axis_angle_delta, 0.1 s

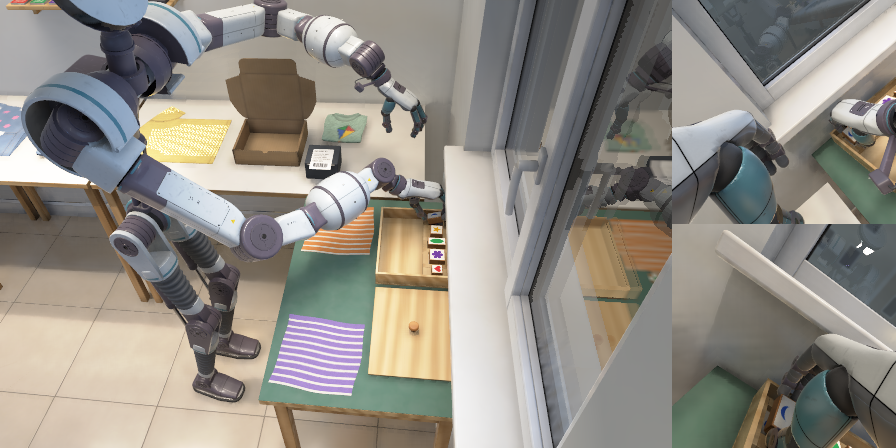R 797 234 61, 32 3 -95, 94 12 32, 41, tips 22 26 153, 30 87 155, 6 88 155. L 659 401 256, 1 1 -100, -100 6 -1, 60, tips 21 -18 153, 30 -98 155, 6 -98 155. Camera 837 -1026 1270, -20 68 -71, 97 23 -5

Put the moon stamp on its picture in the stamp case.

right position: 0.0 0.0 -0.3; gripper: 2.6; thumb: 0.1 1.1 -0.2; index: 0.0 -0.7 -0.1; middle: 0.0 -0.4 -0.1
left position: 0.0 0.0 0.0; thumb: 0.0 0.0 0.0; index: 0.0 0.1 0.0; middle: 0.0 0.1 0.0
